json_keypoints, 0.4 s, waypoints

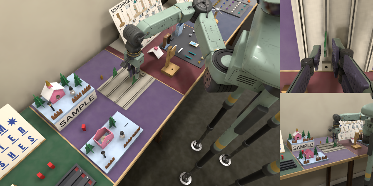R 616 20 80, 0 1 -100, 98 -21 0, 20. Base. Camera 305 590 827, 25 -52 -82, -90 -44 0
{"arm": {"points": [616.3, 19.3, 200.5, 596.8, 24.0, 80.5, 635.9, 15.7, 80.5]}, "base": [0.0, 0.0, 0.000]}

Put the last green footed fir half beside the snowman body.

{"arm": {"points": [615.9, 19.7, 175.3, 596.6, 24.4, 55.2, 635.7, 16.1, 55.3]}, "base": [-0.2, -0.5, 0.000]}
